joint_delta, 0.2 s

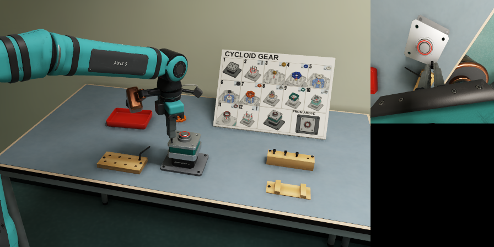R joints 38 -1 110 0 71 -159, 512 -353 134, 0 0 -100, -86 -51 0, 9. Camera -499 -557 749, 86 14 -49, 15 -99 -1

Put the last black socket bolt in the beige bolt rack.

R500498489501514613491
